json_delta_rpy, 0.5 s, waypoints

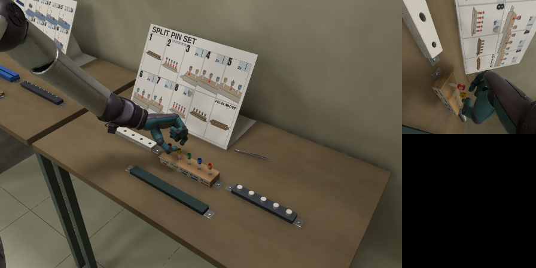R 634 208 65, 20 -74 -64, 97 26 0, 7, tips 17 31 106, 18 63 107, 6 44 74, -10 40 66, -21 39 59. Base. Camera 181 -442 725, 50 62 -61, 78 -63 0

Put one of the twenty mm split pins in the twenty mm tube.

{"arm": {"position": {"x": -70.1, "y": 2.9, "z": 12.2}, "thumb": {"thumb_x": 0.1, "thumb_y": -0.2, "thumb_z": 0.5}, "index": {"index_x": 0.0, "index_y": -0.1, "index_z": -0.1}, "middle": {"middle_x": 0.0, "middle_y": 0.1, "middle_z": 0.2}, "ring": {"ring_x": 0.0, "ring_y": 0.0, "ring_z": 0.1}, "little": {"little_x": 0.2, "little_y": 0.1, "little_z": 0.2}}, "base": {"forward": -0.2, "left": 0.0, "turn_left": 0.0}}
